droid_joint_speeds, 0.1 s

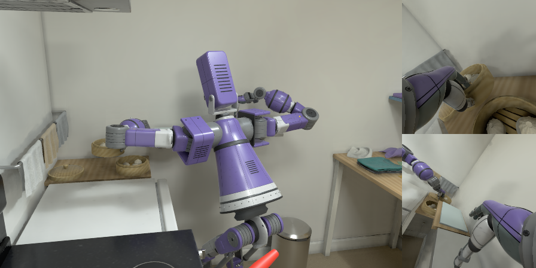R joints -63 76 129 140 126 -46 -8, 353 -198 294, 31 35 -88, 59 65 47, 96, tips 15 -12 123, 21 106 124, 4 106 125, -13 107 122. L joints 144 76 -119 127 -149 78 -89, 531 366 119, 30 21 -93, -81 -46 -37, 6, tips 15 -38 124, 25 -59 125, 4 -59 126, -10 -43 56. Torso joints 367. Base. Camera -1124 892 724, 81 -51 -29, -53 -85 2

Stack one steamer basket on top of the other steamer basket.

[0.00, 0.00, 0.00, 0.00, 0.00, 0.00, 0.00, 0.00, 0.000, 0.000, 0.000, 0.000, 0.000, 0.000, 0.000, 0.000, 0.000, 0.000, 0.000, 0.000, 0.06, 0.55, 0.03, 0.26, -0.03, -0.51, -0.56, 1.00, 0.000, 0.000, 0.000, 0.000, 0.000, 0.000, 0.000, 0.000, 0.000, 0.000, 0.000, 0.000, 0.000, 0.000, 0.000, 0.00]
